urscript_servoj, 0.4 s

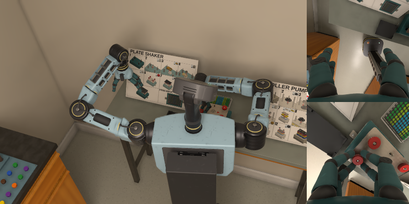R joints 83 18 -94 94 -97 84 -39, 436 -2 104, 0 0 -100, 43 -90 0, 11, tips 18 -14 131, 19 14 131, -19 14 131, -19 -14 131. L joints 110 77 -79 113 -73 116 -50, 379 347 345, 0 0 -100, 0 -100 0, 112, tips 19 66 131, 19 -66 131, -19 -66 131, -19 66 131. Torso joints 779. Base. Camera -830 -96 1638, 64 17 -75, 12 -98 -12
servoj([1.4567, 0.3060, -1.6482, 1.6381, -1.6871, 1.4634, -0.6773]) # right
rq_move(229) # right
set_thumb([0.018, -0.014, 0.131]) # right
set_index([0.019, 0.014, 0.131]) # right
set_middle([-0.019, 0.014, 0.131]) # right
set_ring([-0.019, -0.014, 0.131]) # right
servoj([1.9172, 1.3504, -1.3833, 1.9675, -1.2765, 2.0184, -0.8789]) # left
rq_move(0) # left
set_thumb([0.019, 0.066, 0.131]) # left
set_index([0.019, -0.066, 0.131]) # left
set_middle([-0.019, -0.066, 0.131]) # left
set_ring([-0.019, 0.066, 0.131]) # left
set_torso([0.779])
set_base([0.000, 0.000, 0.0000])

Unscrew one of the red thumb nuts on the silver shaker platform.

servoj([1.4227, 0.3056, -1.6103, 1.6355, -1.7182, 1.4923, 0.3703]) # right
set_index([0.019, 0.013, 0.131]) # right
set_base([0.000, 0.000, -0.0001])
